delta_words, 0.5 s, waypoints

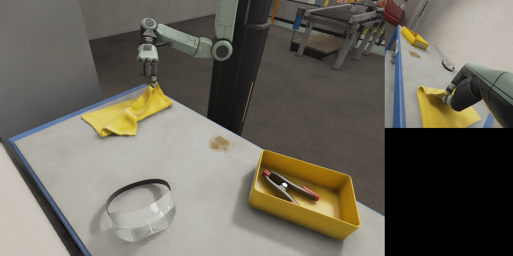R -146 434 812, 3 92 -39, 8 -39 -92, 0, tips 18 44 148, 23 63 151, 8 54 75, -14 52 67. Camera 525, 3 64 77, 100 -5 0

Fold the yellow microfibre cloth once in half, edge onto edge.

R right 36 up 40 near 38 tipaway 8 tipleft 1t506535484i506464481m500500500r500500500
